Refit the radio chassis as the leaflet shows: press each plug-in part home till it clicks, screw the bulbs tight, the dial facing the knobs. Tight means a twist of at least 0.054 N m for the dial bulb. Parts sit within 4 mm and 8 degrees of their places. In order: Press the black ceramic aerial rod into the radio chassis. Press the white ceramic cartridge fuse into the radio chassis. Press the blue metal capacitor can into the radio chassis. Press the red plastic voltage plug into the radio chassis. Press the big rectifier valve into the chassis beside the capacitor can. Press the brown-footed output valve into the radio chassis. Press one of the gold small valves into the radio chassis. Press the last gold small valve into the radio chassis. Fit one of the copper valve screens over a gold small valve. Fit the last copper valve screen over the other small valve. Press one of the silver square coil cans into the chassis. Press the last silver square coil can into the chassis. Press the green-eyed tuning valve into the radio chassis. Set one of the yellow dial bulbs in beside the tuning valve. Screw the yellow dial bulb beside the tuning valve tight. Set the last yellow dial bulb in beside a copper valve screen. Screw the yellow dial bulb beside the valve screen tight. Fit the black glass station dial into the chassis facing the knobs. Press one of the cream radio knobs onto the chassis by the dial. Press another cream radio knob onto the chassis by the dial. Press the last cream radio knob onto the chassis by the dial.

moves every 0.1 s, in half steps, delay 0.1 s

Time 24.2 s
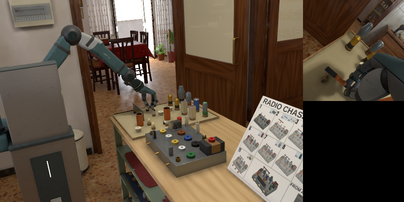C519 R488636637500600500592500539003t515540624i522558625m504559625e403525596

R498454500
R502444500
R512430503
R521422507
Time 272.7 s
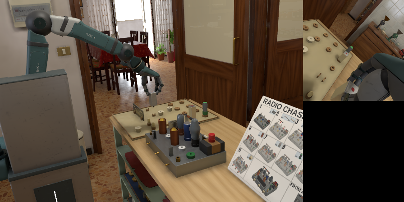C519 R498596564500600500592500539024t515527624i521565626m504566625e400507515

B431500501
B432500501
B434500500
B436500500
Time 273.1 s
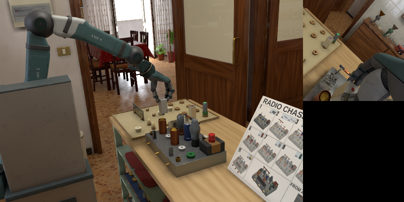C519 R509596537500600500592500539024t515527624i521565626m504566625e411507488

B441500501
B447500501
B454500500
B462500500
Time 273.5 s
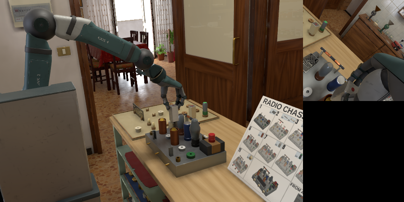C519 R518596514500600500592500539024t515527624i521565626m504566625e420507466

B471500500
B481500500
B491500500
hold
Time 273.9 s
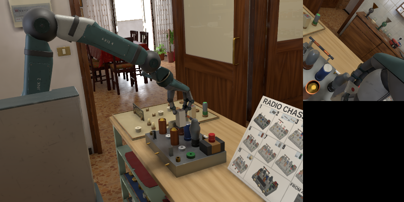C519 R522596504500600500592500539024t515527624i521565626m504566625e424507458

hold
hold
hold
hold
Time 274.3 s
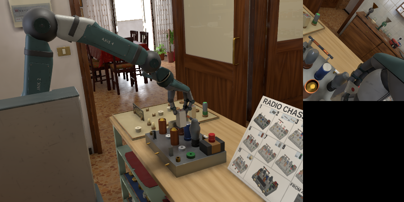C519 R522596504500600500592500539024t515527624i521565626m504566625e424507458

R500502500
R498518501502502500500
R498534501504504501500
R498542501504504501500
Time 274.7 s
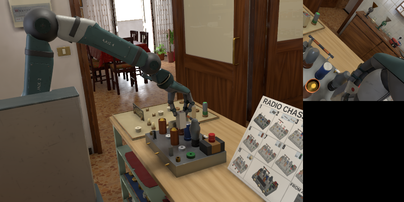C519 R522600504500600501593500538024t515527624i521565626m504566625e425507458

R498542500
R498540500502502500500
R498536500
R500532498
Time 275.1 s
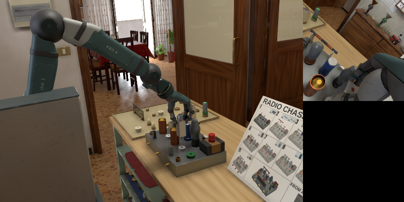C519 R522609504499600502593500536024t515527624i521565626m504566625e429508460

R500528498
R500524498t502526491m500494498
R502520500
hold
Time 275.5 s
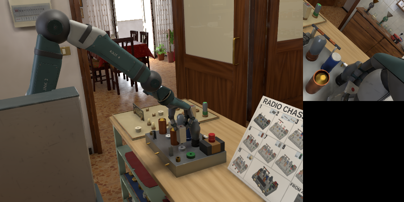C519 R522614504499600502593500536024t514527624i521565626m504567625e432509461

R500502500
hold
hold
R500500500
R500502500500500502500
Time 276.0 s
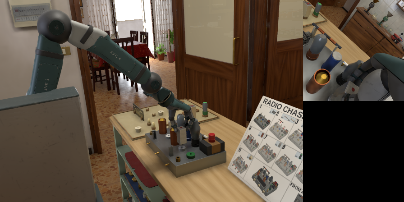C519 R522615504499600502593500536024t514527624i521565626m504567625e432509461

R500504500
R500506500
R500506500
R498506500t504526491
